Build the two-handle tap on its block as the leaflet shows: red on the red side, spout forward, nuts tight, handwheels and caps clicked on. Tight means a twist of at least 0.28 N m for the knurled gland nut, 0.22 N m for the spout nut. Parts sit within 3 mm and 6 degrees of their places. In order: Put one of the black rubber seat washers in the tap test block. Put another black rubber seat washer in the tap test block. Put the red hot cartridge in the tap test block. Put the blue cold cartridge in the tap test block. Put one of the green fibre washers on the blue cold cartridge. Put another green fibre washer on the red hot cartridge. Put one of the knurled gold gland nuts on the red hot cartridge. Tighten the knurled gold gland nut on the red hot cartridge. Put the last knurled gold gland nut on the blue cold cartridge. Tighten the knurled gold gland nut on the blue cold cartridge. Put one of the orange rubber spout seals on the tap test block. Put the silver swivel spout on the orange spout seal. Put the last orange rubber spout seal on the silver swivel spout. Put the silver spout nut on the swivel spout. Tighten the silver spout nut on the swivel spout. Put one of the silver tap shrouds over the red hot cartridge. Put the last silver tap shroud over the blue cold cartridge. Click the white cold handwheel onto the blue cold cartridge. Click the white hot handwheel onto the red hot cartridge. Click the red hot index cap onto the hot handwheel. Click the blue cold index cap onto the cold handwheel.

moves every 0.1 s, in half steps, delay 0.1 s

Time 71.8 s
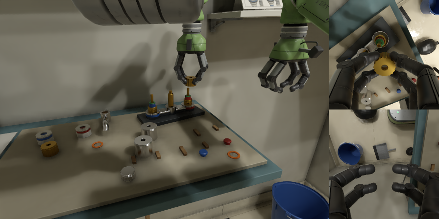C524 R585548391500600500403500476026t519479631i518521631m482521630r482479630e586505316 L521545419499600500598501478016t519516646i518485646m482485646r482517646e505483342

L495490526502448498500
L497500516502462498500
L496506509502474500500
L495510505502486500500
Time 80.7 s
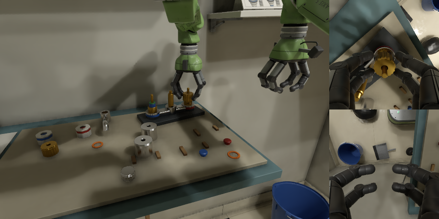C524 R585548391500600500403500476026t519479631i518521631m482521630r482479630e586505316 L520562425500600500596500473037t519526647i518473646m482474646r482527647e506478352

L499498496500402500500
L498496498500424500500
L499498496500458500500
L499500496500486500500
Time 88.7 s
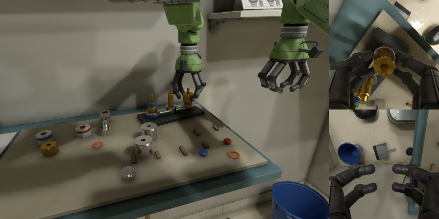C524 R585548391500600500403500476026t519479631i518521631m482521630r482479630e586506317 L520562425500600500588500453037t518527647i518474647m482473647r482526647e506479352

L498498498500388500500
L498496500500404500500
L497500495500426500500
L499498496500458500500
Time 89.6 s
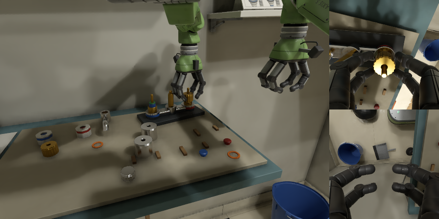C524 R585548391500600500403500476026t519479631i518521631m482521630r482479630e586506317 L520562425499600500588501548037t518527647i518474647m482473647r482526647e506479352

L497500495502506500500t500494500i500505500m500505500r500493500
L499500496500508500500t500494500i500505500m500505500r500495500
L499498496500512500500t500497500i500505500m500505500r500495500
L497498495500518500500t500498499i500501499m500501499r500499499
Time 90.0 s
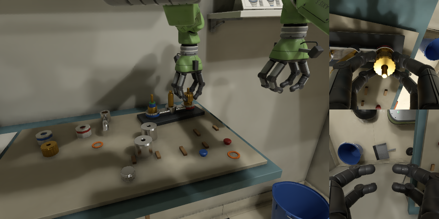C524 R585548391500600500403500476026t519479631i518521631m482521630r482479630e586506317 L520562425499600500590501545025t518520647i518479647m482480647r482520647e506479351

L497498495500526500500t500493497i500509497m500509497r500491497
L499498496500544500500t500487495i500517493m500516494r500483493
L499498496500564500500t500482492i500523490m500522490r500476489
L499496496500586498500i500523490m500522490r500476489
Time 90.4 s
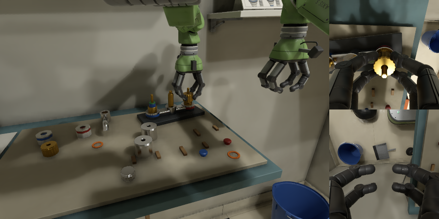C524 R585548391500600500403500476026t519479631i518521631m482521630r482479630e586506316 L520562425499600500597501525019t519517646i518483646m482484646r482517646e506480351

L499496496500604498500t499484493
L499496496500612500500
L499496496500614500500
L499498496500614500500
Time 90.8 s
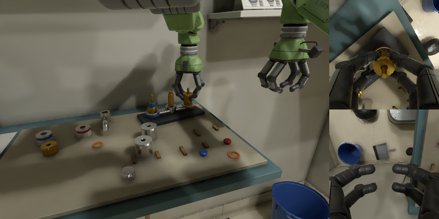C524 R585548391500600500403500476026t519479631i518521631m482521630r482479630e586506316 L520562425500600501589500455017t520516646i518483645m482485645r482515645e505484350

L497496495500614500500
L499496496500614498500
L499498496500614498500
L499498496500614500500
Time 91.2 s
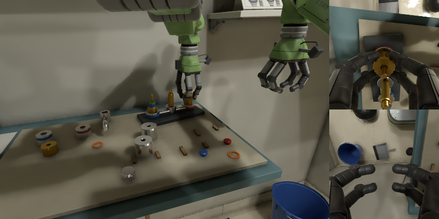C524 R585548391500600500403500476026t519479631i518521631m482521630r482479630e586506316 L520562425500600501526500403017t520516646i518483645m482484645r482515645e505487350

L499498494500614500500
L499498496500614500500
L499498496500614500500
L499498496500614500500
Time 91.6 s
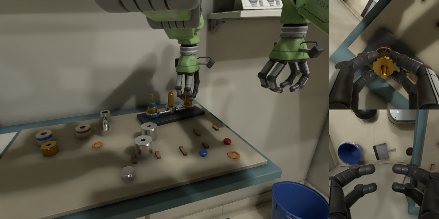C524 R585548391500600500403500476026t519479631i518521631m482521630r482479630e586506316 L520563425501600500446501416017t520516646i518483645m482485645r482515645e505490349

L497498495500614500500
L497498495500614502500
L497498495500614502500
L497498495500614500500
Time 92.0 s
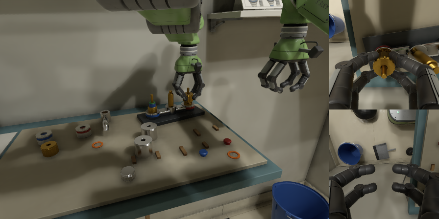C524 R585548391500600500403500476026t519479631i518521631m482521630r482479630e586506316 L520563425501600500401500484017t520516646i518483645m482484645r482515645e505492349

L497498495500612500500
L497500495500612500500i501523490m501522490r501478490
L497500495500614500500
L495500495500614500500
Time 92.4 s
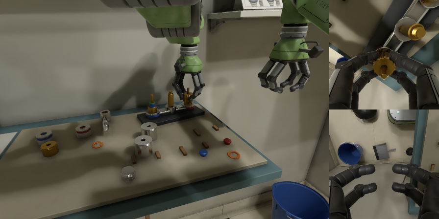C524 R585548391500600500403500476026t519479631i518521631m482521630r482479630e586506316 L520563425500600499422501563017t520516646i518483645m482485645r482515645e505493349

L494500497500614500500
L494500497500614500500i501523490m501522490r501478490
L494500497502610500500i501523490m501522490r501478490
L494500497502594500500t498485493i501523490m501522490r501478490
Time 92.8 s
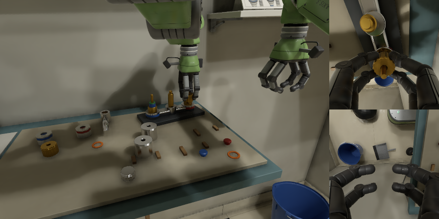C524 R585548391500600500403500476026t519479631i518521631m482521630r482479630e586506316 L520563426500600499495501600016t520516646i518483645m482485645r482515645e505494350

L494500497500574500500i501523490m501522490r501478490
L494500497500542500500i502522490m502522490r502478490
Li502522490m502522490r502478490
Li502522490m502522490r502478490
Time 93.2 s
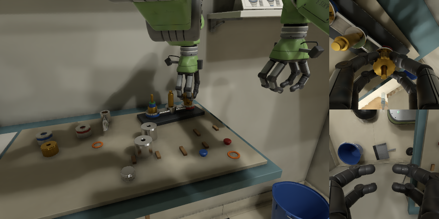C524 R585548391500600500403500476026t519479631i518521631m482521630r482479630e586506317 L520563425500600500547501588016t519516646i518484645m482484645r482515645e505495349

Li502522490m502522490r502478490
Lt499488495i501517493m501517493r501483493
Lt500496499i500506498m500506498r500494498
L494498497500494500500t500501500i500499500m500499500r500501500
L494500497500488500500t500501500i500499500m500499500
L496500499500478500500t500501500i500498500m500498500r500501500
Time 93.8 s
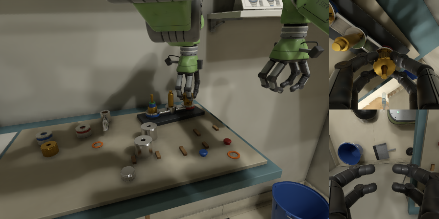C524 R585548391500600500403500476026t519479631i518521631m482521630r482479630e586506317 L520563425500600500546500589020t519518646i518482646m482483646r482517646e505496349

L496500499500460500500t500502500i500498500m500498500r500502500
L496500497500438500500t499506500i500494500m500494500r500506500
L496498497500412502500t499507500i500492501m500492500r500508500
L496498497500394502500m500492500r500508500
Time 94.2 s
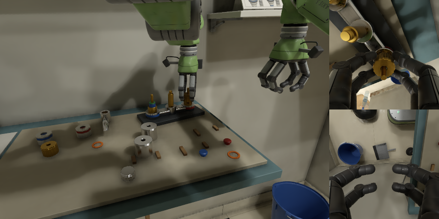C524 R585548391500600500403500476026t519479631i518521631m482521630r482479630e586506317 L520563426500600499513501599028t519522646i518478646m482478646r482522646e505495349

L498496498502386500500i500497501m500496501r500504501
L499498496502384500500m500499500
L499496496500384500500m500501500
L499496496500384500500m500501500r500499500
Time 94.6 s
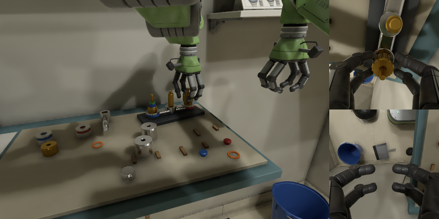C524 R585548391500600500403500476026t519479631i518521631m482521630r482479630e586506317 L519563426499600499435500576037t519526646i518473647m482473646r482527647e505493349

L498498498500384500500
L499500496500384500500e499492504
L498498498500384500500
L499498496500386500500
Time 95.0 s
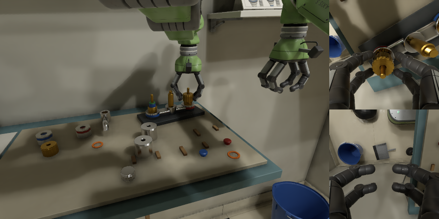C524 R585548391500600500403500476026t519479631i518521631m482521630r482479630e586506317 L519563425500600499400500500036t519526646i518473647m482473646r482527647e505491350

L498496498502386500500
L499500496500384500500
L499498496500384500500
L499496496502384500500
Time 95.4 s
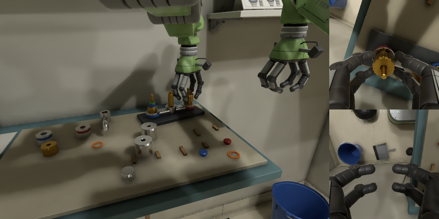C524 R585548391500600500403500476026t519479631i518521631m482521630r482479630e586506317 L520563425500600499434500425036t519526646i518473647m482473646r482527647e505488350

L499498496500384500500
L499498496500384498500
L497496495502384500500
L499498496500386500500
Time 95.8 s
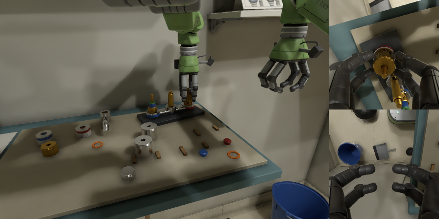C524 R585548391500600500403500476026t519479631i518521631m482521630r482479630e586506317 L520563425501600500514500401036t519526646i518473647m482473646r482527647e505483351

L500498498500386500500
L498496498500384500500
L497496495500384500500
L496496497502384500500
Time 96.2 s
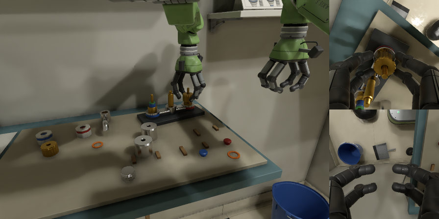C524 R585548391500600500403500476026t519479631i518521631m482521630r482479630e586506317 L520562425500600500583500445036t519526646i518473647m482473646r482527647e505479352

L498498498502384500500
L499498496500388500500
L499500496500404500500
L499498496500426500500
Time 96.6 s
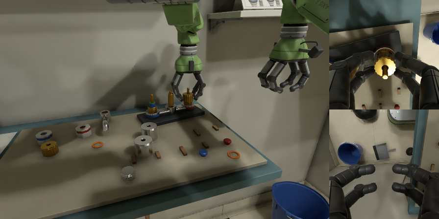C524 R585548391500600500403500476026t519479631i518521631m482521630r482479630e586506317 L520562425500600500597500524036t519526646i518473647m482473646r482527647e505479352

L499498496500458500500
hold
hold
hold
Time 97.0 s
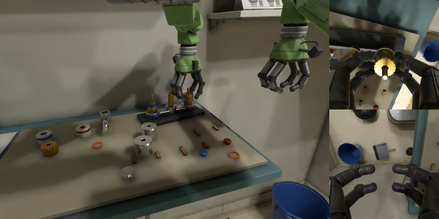C524 R585548391500600500403500476026t519479631i518521631m482521630r482479630e586506317 L520562425499600500587500549036t519526646i518473647m482473646r482527647e505479352

L499498496500502500500t500495500i500506500m500505500r500494500
L499498496500506500500t500490500i500511500m500511500r500489500
L498498498500508500500t500497499i500507498m500506498r500493498
L499498496500512500500t500500501i500501500m500501500r500499500
L497498495500518500500t500501500i500501500m500500501r500499500
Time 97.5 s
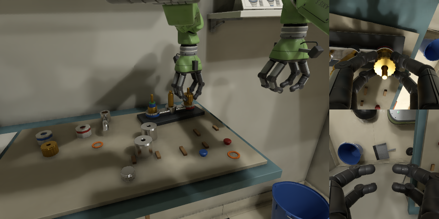C524 R585548391500600500403500476026t519479631i518521631m482521630r482479630e586506317 L520562425499600500589500546022t519520646i518481646m482481646r482520647e505479352

L499498496500526500500t500492498i500511497m500510498r500488497
L498498498500544500500t500486495i500519493m500519493r500480493
L498498498500564500500t500489496i500515494m500515494r500482493
L498498498500588498500t500490496i500517493m500516493r500481492
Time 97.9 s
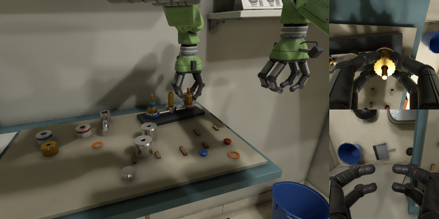C524 R585548391500600500403500476026t519479631i518521631m482521630r482479630e586506317 L520563425499600500597501526018t519518646i518484646m482483646r482519647e506480352

L498498498500604498500t499490496i500518493m500517493r500480492
L498498498502612500500t499488495i500520491m500519492r500477490
L496496497502614500500t499486495i500522490m500521491r500475489
L497496495500614500500t499486494i500523489m500522490r500473488
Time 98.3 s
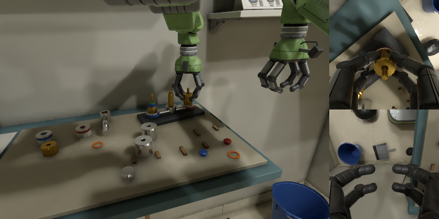C524 R585548391500600500403500476026t519479631i518521631m482521630r482479630e586506317 L520563425500600501590500456016t519517645i518485646m482484645r482519646e505484351

L497498495500614500500
L497498495500614500500
L497498495500612500500
L497498495500614500500
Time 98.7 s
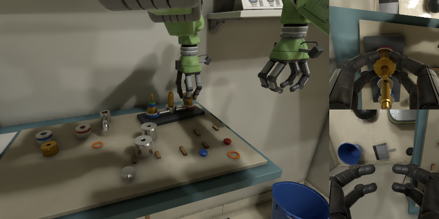C524 R585548391500600500403500476026t519479631i518521631m482521630r482479630e586506316 L520563425500600501527501404015t519516645i518485645m482484645r482518646e505487350

L497498495500614500500
L497498495500614500500
L494498497500614500500
L494498497500614500500
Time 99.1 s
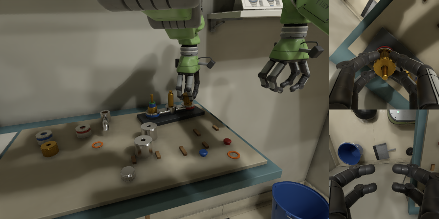C524 R585548391500600500403500476026t519479631i518521631m482521630r482479630e586506316 L520563425501600500446501416015t519516645i518485645m482484645r482518646e505490349

L494498497500614500500
L496500497500614500500
L496498499500614500500
L496498497500612500500
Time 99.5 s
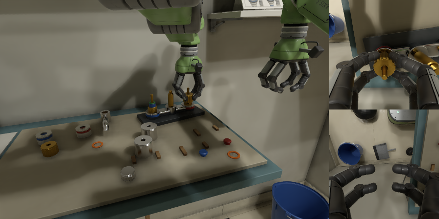C524 R585548391500600500403500476026t519479631i518521631m482521630r482479630e586506317 L520563425501600500401501484015t519516645i518485645m482484645r482518646e505492349

L496498497500612500500
L496498497500614500500
L496498497500614500500
L496500497502614500500
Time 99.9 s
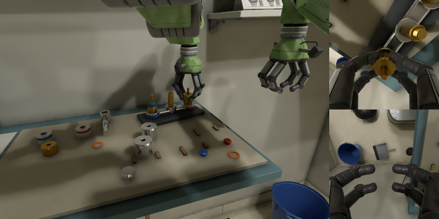C524 R585548391500600500403500476026t519479631i518521631m482521630r482479630e586506317 L520563425500600499422501562015t519516645i518485645m482484645r482518646e505494349

L498500498502614500500
L498500498500614500500
L498500498500610500500
L498500498500594500500
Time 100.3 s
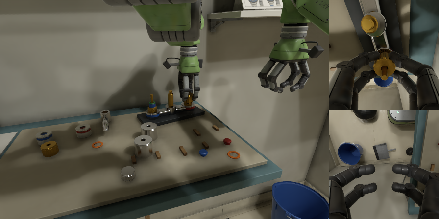C524 R585548391500600500403500476026t519479631i518521631m482521630r482479630e586506317 L520563425499600499494500600015t519516645i518485645m482484645r482518646e505495349

L501500496500572500500
L501500496500542500500
hold
hold
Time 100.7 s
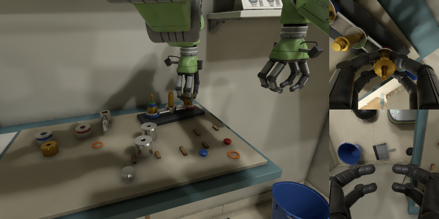C524 R585548391500600500403500476026t519479631i518521631m482521630r482479630e586506317 L520563425499600500546501589015t519516645i518485645m482484645r482518646e505496349

hold
L501500496500498500500t500494498i500512496m500512496r500486495
L501498496500494500500t500499500i500501500m500501500r500499500
L499498496500488500500t500501500i500499500m500499500r500501500
L498500498500480500500t500501500i500499500m500499500r500501500
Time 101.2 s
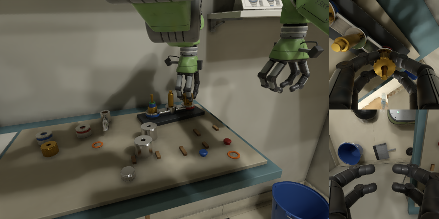C524 R585548391500600500403500476026t519479631i518521631m482521630r482479630e586506317 L520563425499600500545501589017t519517646i518484646m482483646r482519646e505496349

L498500498500462500500t500502499i500499499m500499499r500502499
L499498496502440500500i500498500m500498500r500502500
L499498496502414500500t499507500i500492500m500493500r500507500
L499498496500396500500t499507501i500490500m500493500r500506500
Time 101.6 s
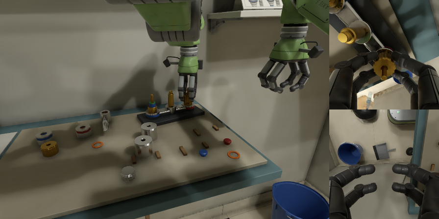C524 R585548391500600500403500476026t519479631i518521631m482521630r482479630e586506317 L520563425499600500519500598022t519519645i518481646m482480646r482521646e505496349

L496496497500386500500i500493500m500495500r500504500
L496496497500384500500t500502501i500498500
L496498497500384500500i500500501m500499501
L499498496500386500500
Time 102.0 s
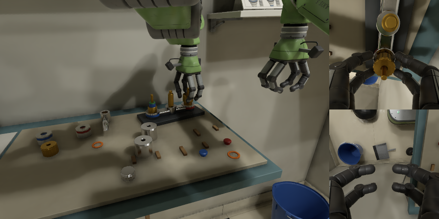C524 R585548391500600500403500476026t519479631i518521631m482521630r482479630e586506317 L520563425500600499442500582037t518526646i518473646m482474646r482526646e505494349

L499498496500384500500
L499500496500384500500e499492504
L498498498500386500500
L500496498500386500500
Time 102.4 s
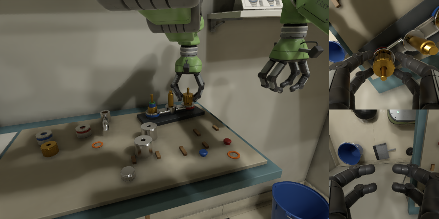C524 R585548391500600500403500476026t519479631i518521631m482521630r482479630e586506317 L519563425500600499401500510037t519526646i518473647m482473647r482526646e505492349

L498496498502384500500
L498498498500384500500
L499498496500384500500
L498496498500384500500
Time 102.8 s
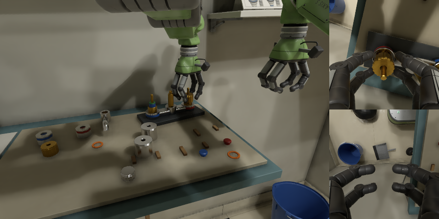C524 R585548391500600500403500476026t519479631i518521631m482521630r482479630e586506317 L520563425500600499427500432037t519526646i518473647m482473647r482526646e505488350

L499500496500384500500
L498496498502386500500
L499496496502386500500
L499498496500384500500
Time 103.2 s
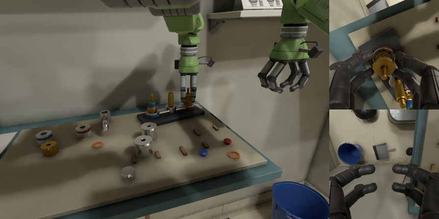C524 R585548391500600500403500476026t519479631i518521631m482521630r482479630e586506317 L520563425500600500503500400037t519526646i518473647m482473647r482526646e505483351

L499498496500384500500
L498498498500386500500
L498498498502386500500
L499498496502384500500
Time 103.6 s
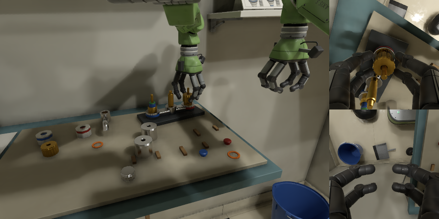C524 R585548391500600500403500476026t519479631i518521631m482521630r482479630e586506317 L520563425500600500577500436037t519526646i518473647m482473647r482526646e506479352

L499498494500384500500
L499496496500388500500
L499496496500404500500
L499496496502426500500
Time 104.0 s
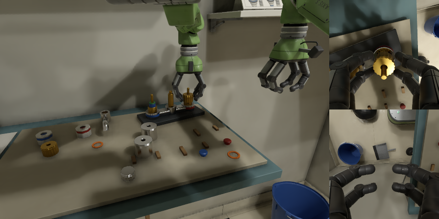C524 R585548391500600500403500476026t519479631i518521631m482521630r482479630e586506317 L521563425500600500599500515037t519526646i518473647m482473647r482526646e506479352

L499498496500458500500
L499500496
hold
Le496554487
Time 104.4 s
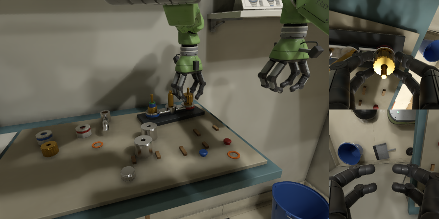C524 R585548391500600500403500476026t519479631i518521631m482521630r482479630e586506317 L521563425499600500587501549037t519526646i518473647m482473647r482526646e506479352

hold
hold
L498498498502502500500t500498500i500503500m500503500r500498500
L496498497502506500500t500492500i500509500m500509500r500492500
L496498497500508500500t500499500i500503499m500503499r500498500
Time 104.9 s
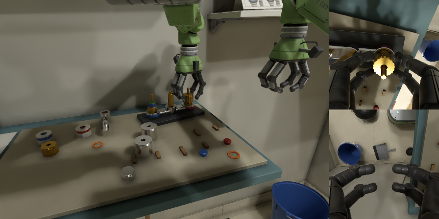C524 R585548391500600500403500476026t519479631i518521631m482521630r482479630e586506317 L521563425499600500588500547034t519525646i518475647m482475647r482525646e506480352

L496500497500512500500t500493498i500511496m500511496r500489497
L498498498500518500500t500496500i500504500m500504500r500497500
L498498498500528500500m500499501r500502501
L498498498500546500500t500499500i500502500m500502500r500497500
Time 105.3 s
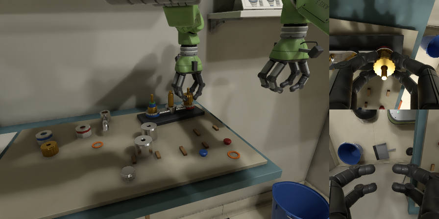C524 R585548391500600500403500476026t519479631i518521631m482521630r482479630e586506317 L520563425499600500593501537021t519519646i518482646m482481646r482520646e506480352

L499500496500566500500t500493497i500513495m500513495r500485495
L499500496500590498500t500488494i500520491m500522490r500477491
L499498496500608498500t500486494i500522490m500524489r500477490
L499498496500616500500m500522490
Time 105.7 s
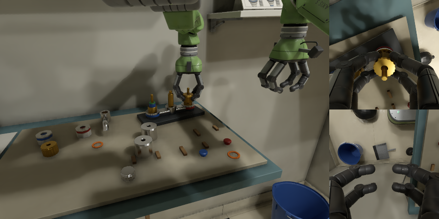C524 R585548391500600500403500476026t519479631i518521631m482521630r482479630e586506317 L520563425500600500599500483016t519516645i518485645m482484645r482518646e505482351

L499498496500618500500i500520491
L499498496500618500500
L499496496500618500500
L499498494500618500500
